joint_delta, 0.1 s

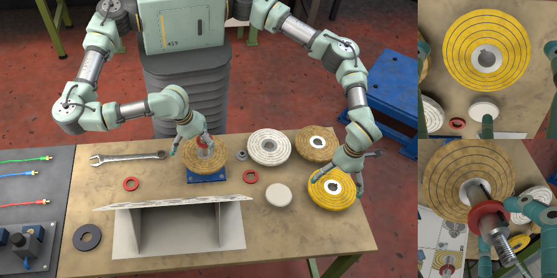R joints 77 28 -82 119 -123 89 148, 398 4 960, -4 38 -92, -8 92 38, 103, tips 0 -111 128, 31 13 145, -31 13 145. L joints 80 45 -84 61 -128 102 10, 597 409 913, 1 0 -100, 90 44 1, 142, tips 0 82 147, 71 -41 146, -72 -41 147. Torso joints 398. Base. Camera 1101 -131 1936, -58 13 -80, 21 98 0

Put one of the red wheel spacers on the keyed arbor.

R432544537505517424470485t500496496i478495492m522497493 L500500500499500500499500t500499500i500500500m500500500
